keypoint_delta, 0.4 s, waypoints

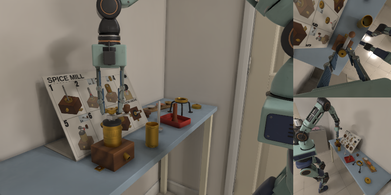R -108 170 602, 0 100 0, 99 0 15, 39. Base. Camera 357, 0 23 97, 100 -1 0

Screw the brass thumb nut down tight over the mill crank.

R500500501527500457472500540 B500500500
